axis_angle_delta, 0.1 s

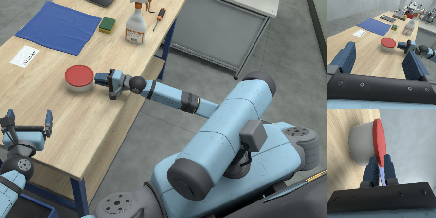R 705 136 970, 57 81 -11, 7 9 99, 14. L 440 419 1180, 94 -34 -7, -34 -94 1, 94. Camera -109 378 1926, 48 -37 -79, -42 -89 16

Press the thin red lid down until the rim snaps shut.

right position: 0.0 0.0 1.2; rotation: -0.81 0.58 0.00 7.9
left position: 0.0 0.0 0.0
